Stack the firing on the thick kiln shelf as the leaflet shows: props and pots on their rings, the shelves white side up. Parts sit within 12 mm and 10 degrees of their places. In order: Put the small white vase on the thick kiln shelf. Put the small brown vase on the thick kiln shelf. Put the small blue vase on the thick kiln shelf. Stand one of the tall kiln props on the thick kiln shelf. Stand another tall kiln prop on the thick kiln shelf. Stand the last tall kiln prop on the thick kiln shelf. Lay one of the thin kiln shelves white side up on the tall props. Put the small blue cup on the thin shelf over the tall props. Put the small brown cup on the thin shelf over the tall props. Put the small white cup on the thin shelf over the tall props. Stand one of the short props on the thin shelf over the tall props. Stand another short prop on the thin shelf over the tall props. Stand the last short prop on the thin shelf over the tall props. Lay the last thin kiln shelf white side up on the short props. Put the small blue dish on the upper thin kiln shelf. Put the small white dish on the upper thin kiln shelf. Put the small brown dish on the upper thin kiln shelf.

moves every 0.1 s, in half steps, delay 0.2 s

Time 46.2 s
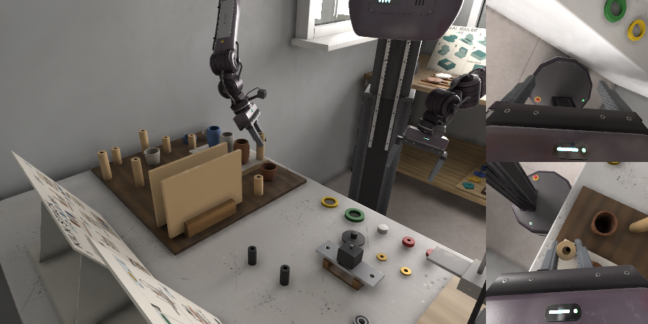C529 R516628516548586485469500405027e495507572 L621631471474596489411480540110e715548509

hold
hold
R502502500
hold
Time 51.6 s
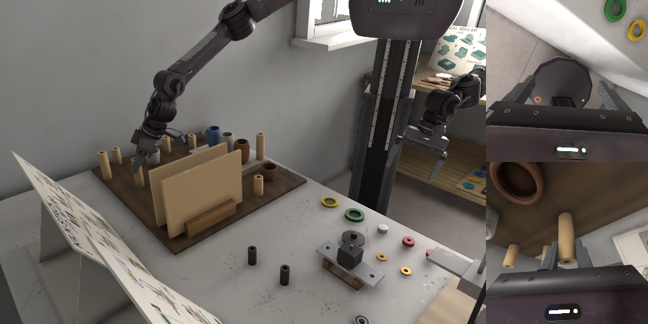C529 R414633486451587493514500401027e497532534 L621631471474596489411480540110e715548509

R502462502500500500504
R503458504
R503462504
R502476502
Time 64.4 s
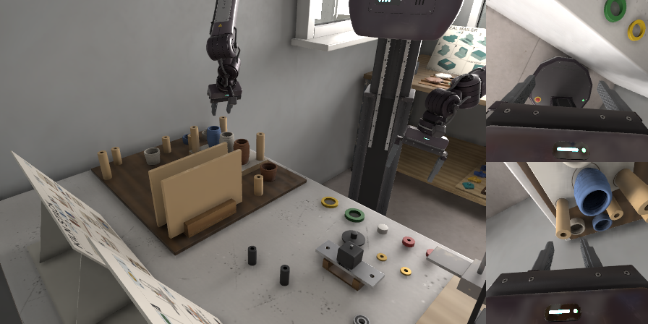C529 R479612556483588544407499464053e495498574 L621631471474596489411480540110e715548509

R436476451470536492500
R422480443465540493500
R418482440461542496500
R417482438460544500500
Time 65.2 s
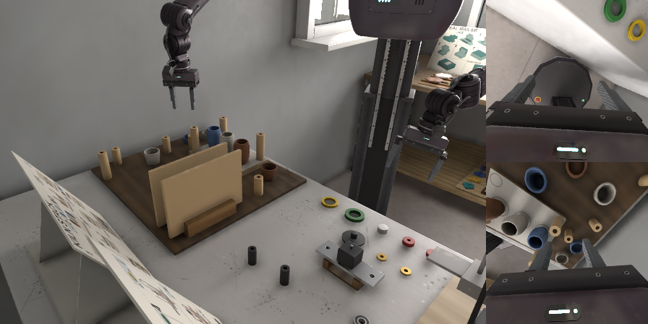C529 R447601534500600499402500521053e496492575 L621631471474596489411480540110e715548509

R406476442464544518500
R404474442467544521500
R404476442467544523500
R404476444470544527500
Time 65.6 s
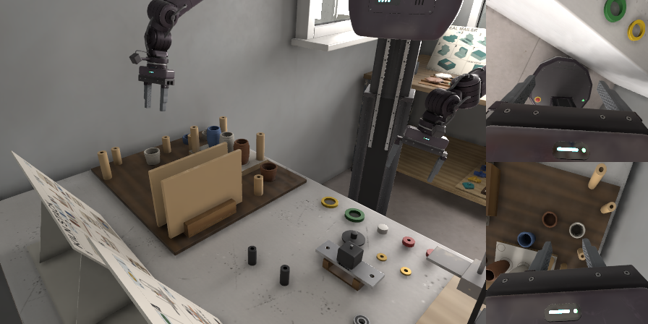C529 R425597520484596475415500553053e495497573 L621631471474596489411480540110e715548509

R404476444472544529500
R403478446474544530500
R405482448479544532500e493548457
R418484454483538531500
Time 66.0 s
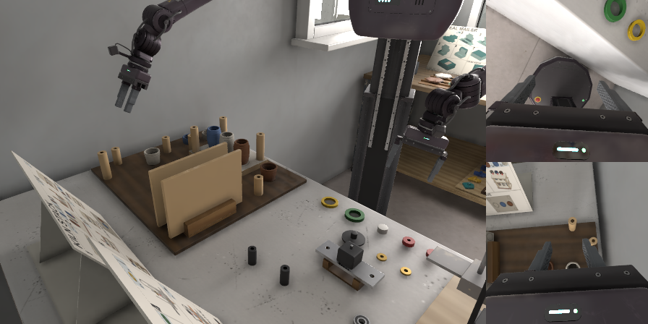C529 R403592508456583465438500578053e493503569 L621631471474596489411480540110e715548509

R433484462488532528500
R456490477493524519500
R477492485496514513500
R491494495
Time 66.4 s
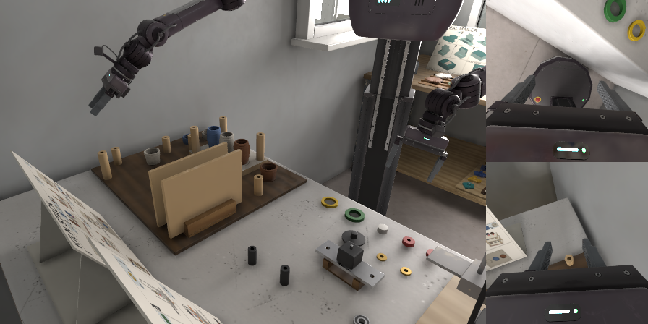C529 R385589499432567471461500592053e492514559 L621631470474596489411480540110e715548509

hold
hold
hold
R504500499 L502504500
R504512499e500516498 L502514500e498516500
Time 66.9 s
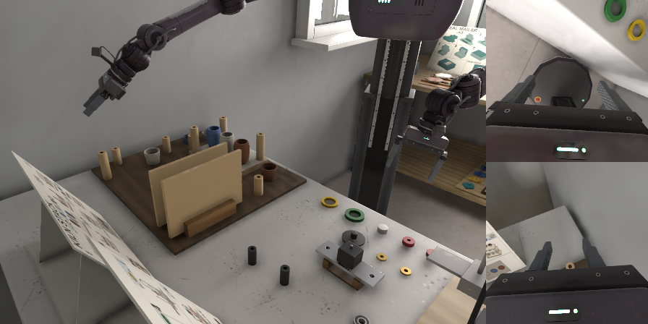C529 R383589498428564473465500594053e492516556 L621631471474596489411480540110e715548509

R502526502e500532498 L502528502e498532500
R502538502e500542498 L502540502e498542500
R502546502e501548494 L502550500e496546499
R504548501e501550494 L502550500e495546497
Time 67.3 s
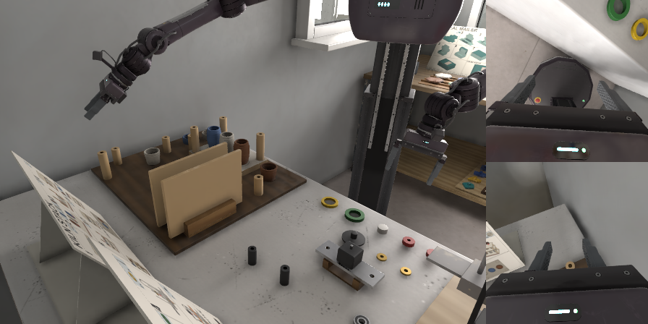C529 R383592497428564473465500594053e492520556 L621635471474596489411480540110e715551509

R504542501e501544496 L500542502e498542498
R504536501e500540498 L502536502e498540500
R502534502e500540498 L502538500e498540500
R502534500e499540496 L502538500e498540500
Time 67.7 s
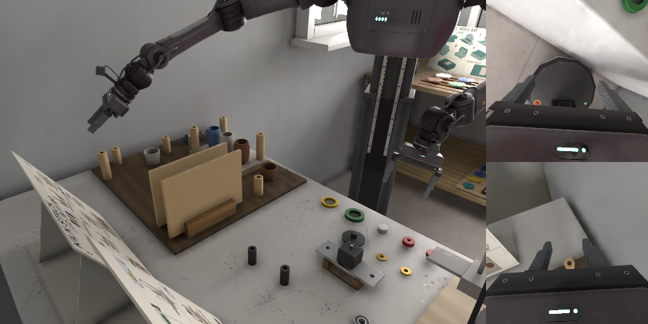C529 R383603498428564473465500594053e492530555 L621646471474596489411480540110e714561509

R502534500e499540496 L502536502e500540500
R504534499e500540500 L502536502e500542500
R504526501e499538504 L502530500e502540500
R502512502 L502514500e500524500
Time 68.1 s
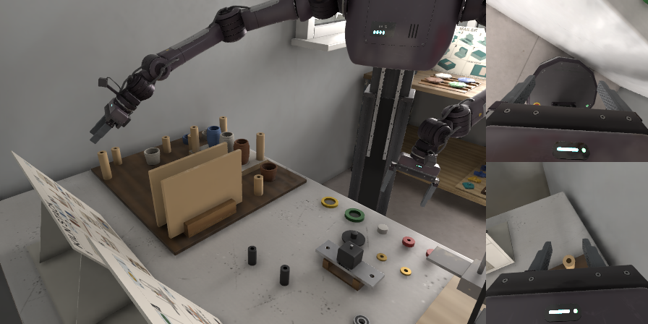C529 R383612497428564473465500594053e492538555 L621654471474596489411480540110e714570509

hold
hold
hold
hold
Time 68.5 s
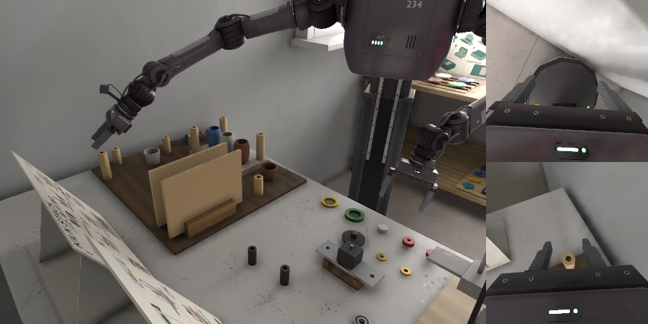C529 R383616497428564473465500594053e492543556 L621658471474596489411480540110e715575509

R504500501
R507512503498502502500
R507526505
R506542501
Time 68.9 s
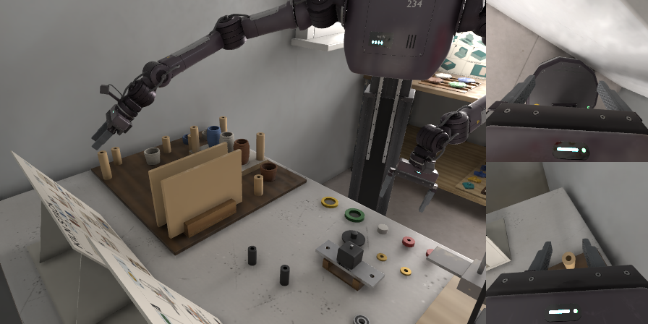C529 R383616497428564473465500594053e492543556 L621658470474596489411480540110e715575509

R502552502
R502550500
R502540500
R504526501
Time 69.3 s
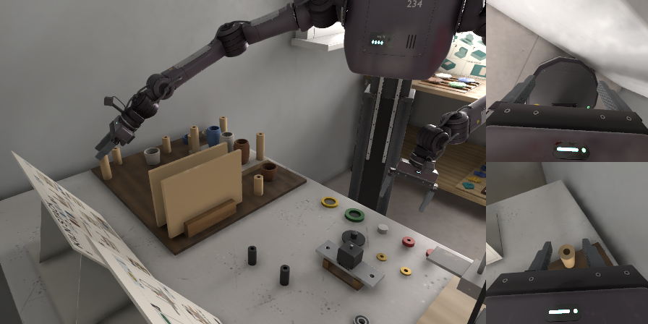C529 R383627498428564473465500594053e493548552 L621658471474596489411480540110e715575509

R504514501 L502500502
R505506503
hold
hold
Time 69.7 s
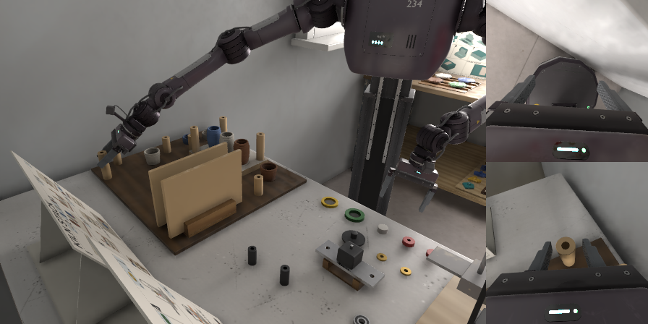C529 R384633498428563473465500594053e494553548 L621658471474596489411480540110e715575509

R502496500500500500469
hold
hold
hold
hold
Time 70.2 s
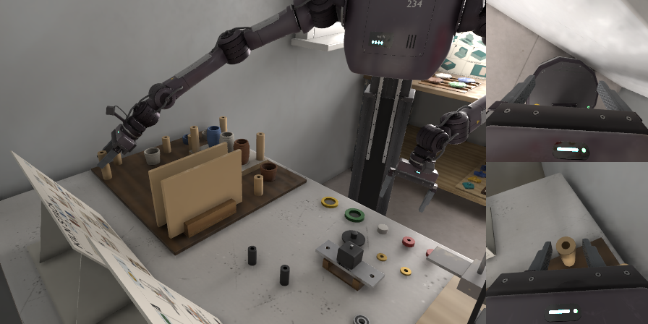C529 R384633498428564473465500594053e494553547 L621658471474596489411480540110e715575509

hold
R502494502
R504480501500500500493
R504462501500500500504
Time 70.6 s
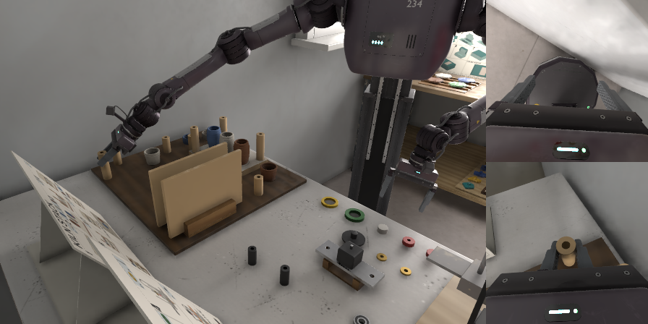C529 R384633498428564473465500594027e494553547 L621658471474596489411480540110e715575509

R503456504
R502462502
R504476499
hold
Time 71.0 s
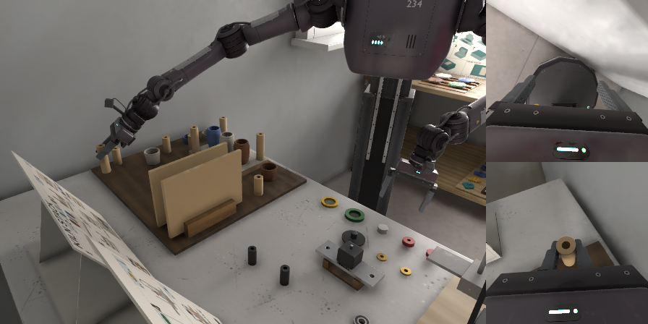C529 R384626498428564473465500594027e493549552 L621658471474596489411480540110e715575509

hold
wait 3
R502492502 L502496500
R502482502e497484496 L502486500e498488500
R502468502e499468496 L502470502e498472500
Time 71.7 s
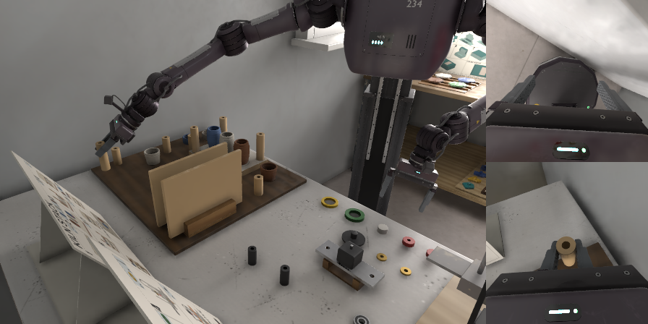C529 R384624498428564473465500594027e493548553 L621658471474596489411480540110e715575509

R504454501e500460498 L502458502e500462500
R504446501e499454504 L502450502e500458500
R504448501e498456502 L502450500e500460500
R504456501e500462498 L502458500e498462500
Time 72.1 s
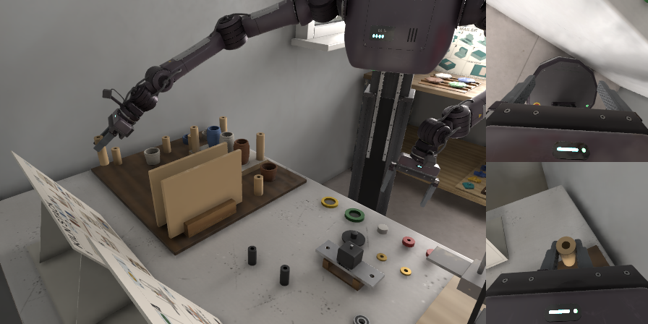C529 R384618498428564473465500594027e493542554 L621652471474596489411480540110e715569509

R502460502e501464496 L502464500e498462500
R502458500e501462494 L502462500e498462500
R502456500e499462496 L502458502e498460500
R504458501e500462498 L502460502e498462500
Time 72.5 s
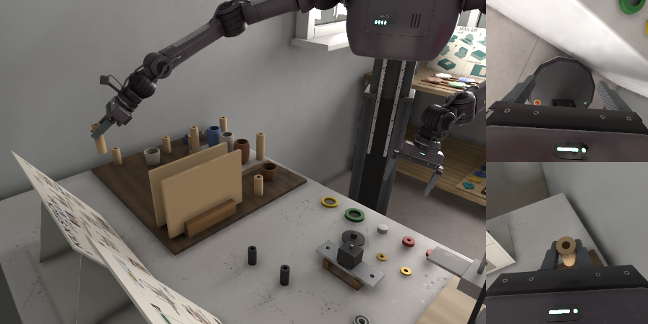C529 R384608498428564473465500594027e492532554 L621642471474596489411480540110e715560509

R504460501e501464496 L502464502e498464498
R502466502e501468492 L502472500e496464499
R502482502e502482490 L502484500e496478499
R504494499
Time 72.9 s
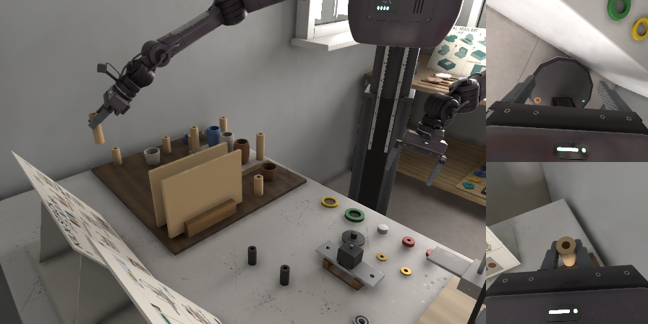C529 R384599498428564473465500594027e492523554 L621633471474596489411480540110e715551509

hold
hold
L504498501
hold
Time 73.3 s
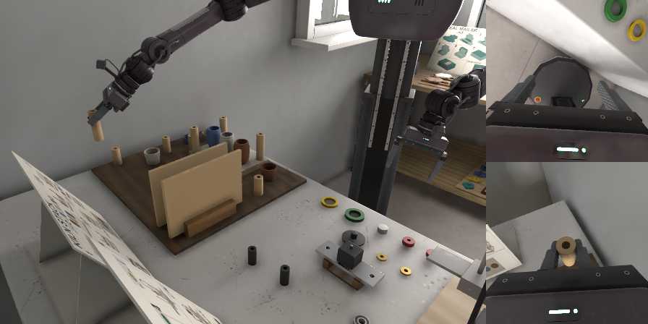C529 R384598498428564473465500594027e493521553 L621632470474596489411480540110e715548509

R516496500498498500500
R536500496498494500500
R560504497500488502500
R583508499500484502500
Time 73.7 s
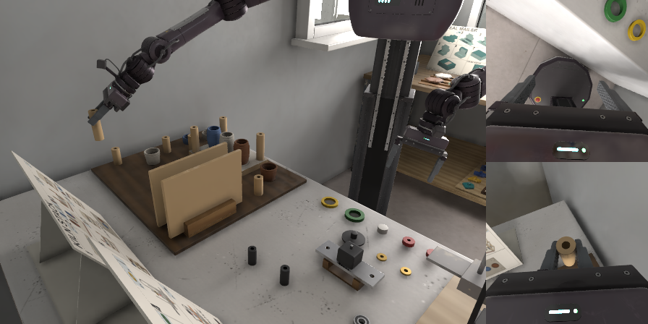C529 R385597498428564473465500594027e493520555 L621631470474596489411480540110e715548509

R597510499500480500500
R603512498500478498500
R606514493500478500500
R608514491500478500500
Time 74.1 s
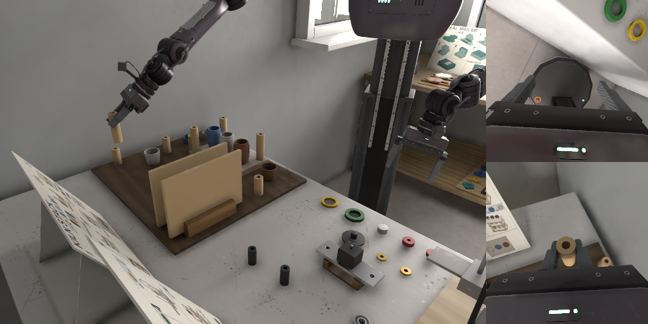C529 R401600497431563465454500589027e494512567 L621631471474596489411480540110e715548509

R606514492500478500500
R604516494500478500500
R605516496498478500500
R605514498498478500500
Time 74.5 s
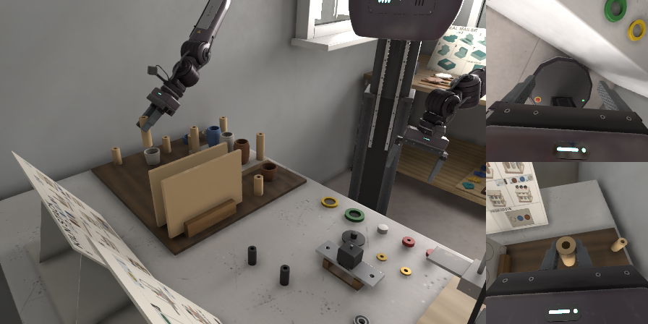C529 R425603495438564454440500580027e495503572 L621631471474596489411480540110e715548509

R605514498500480500500
R605516496500480500500
R607518495500478500500
R607520497500478500500
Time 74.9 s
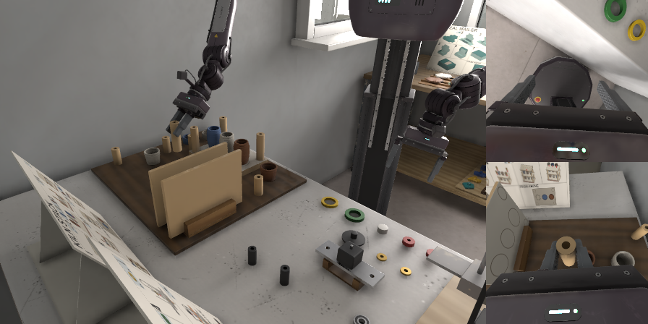C529 R448607494447564444428500569027e495499574 L621631471474596489411480540110e715548509

R605524498500480500500
R601528498500480500500
R585534501500482500500
R565540500498486500500
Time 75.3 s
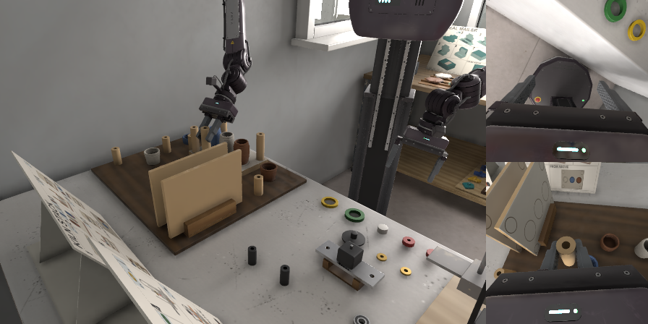C529 R471612493456564437418500557027e495502574 L621631471474596489411480540110e715548509

R545542501498492500500
R525542502500496502500
R512532500
R506520501
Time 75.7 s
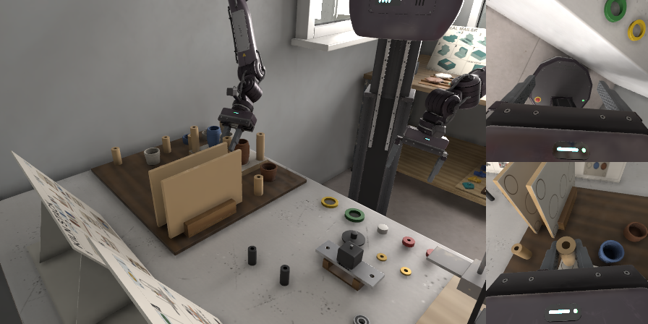C529 R486621493463563432412500548027e497512574 L621631471474596489411480540110e715548509

R504510501
R502504500500500500514
R500500500500500500512
hold
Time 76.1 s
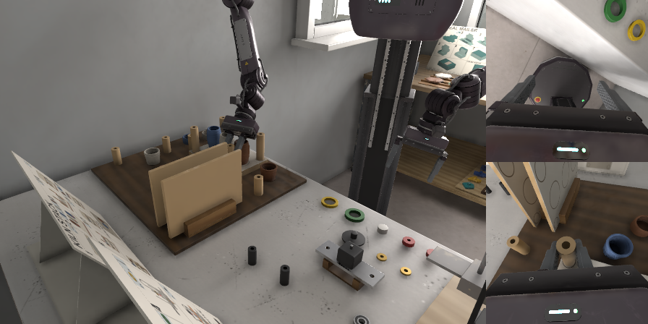C529 R487627493463563432412500547027e498517574 L621631471474596489411480540110e715548509

R502500502
hold
hold
hold
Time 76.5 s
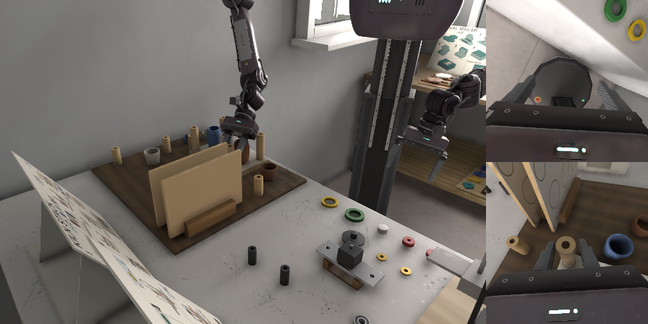C529 R487627492464564432412500547040e498517574 L621631471474596489411480540110e715548509

hold
R502476500
R502452500500500500504
R500424498
R498406490500502500500
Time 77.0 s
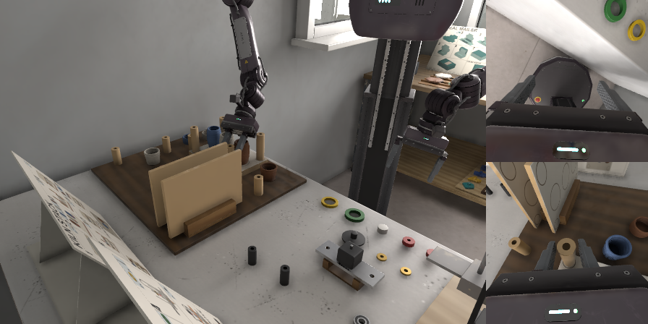C529 R487624492463564432412500547039e498516574 L621631471474596489411480540110e715548509

R487404470502506498500
R474410453506510497497
R467422442506514497500
R462438437505516495500
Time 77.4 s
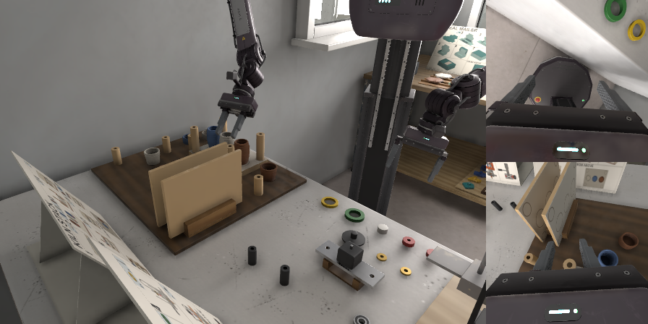C529 R485605488462565434413500550043e495499575 L621631471474596489411480540110e715548509

R456460428507518495500
R453482420509520495500
R452498416509522495500
R451506417507522495500e491596441
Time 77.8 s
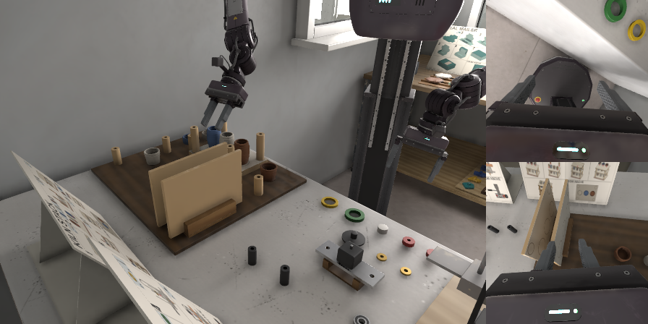C529 R475593473456569443421500561040e495495574 L621631471474596489411480540110e715548509

R458508424507520493500
R467504432507516495500
R479506455505510495500
R487504472502506498500
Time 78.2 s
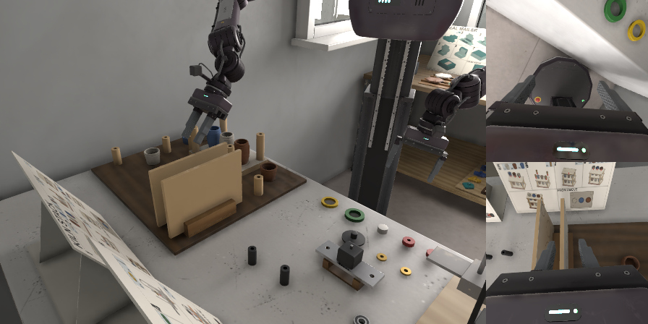C529 R464595455452575454431500573040e493516562 L621631470474596489411480540110e715548509

R496502488500504500500
R502500500
hold
hold
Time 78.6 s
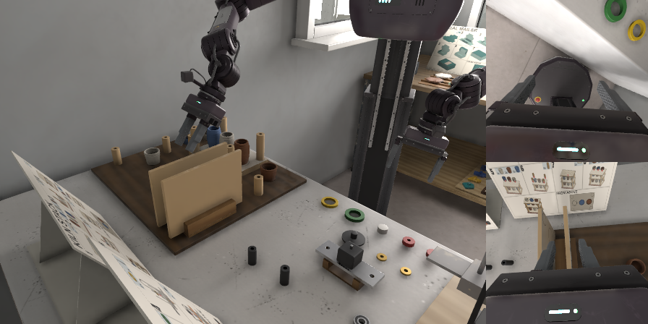C529 R461596449451576458435500576040e494523554 L621631470474596489411480540110e715548509

R502512502
R502530502
R505544503
R503550504
R502548502
